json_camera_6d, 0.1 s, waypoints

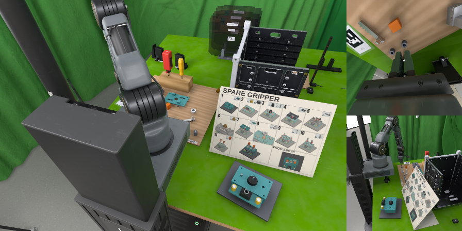R -210 -51 1142, 7 70 71, 64 51 -57, 7. Base. Camera 851, -7 -70 -71
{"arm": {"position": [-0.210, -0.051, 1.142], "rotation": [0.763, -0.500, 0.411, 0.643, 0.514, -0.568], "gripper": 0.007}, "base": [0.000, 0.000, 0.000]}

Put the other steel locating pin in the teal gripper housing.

{"arm": {"position": [-0.214, -0.093, 1.099], "rotation": [0.768, -0.493, 0.408, 0.636, 0.514, -0.576], "gripper": 0.000}, "base": [0.000, 0.000, 0.000]}
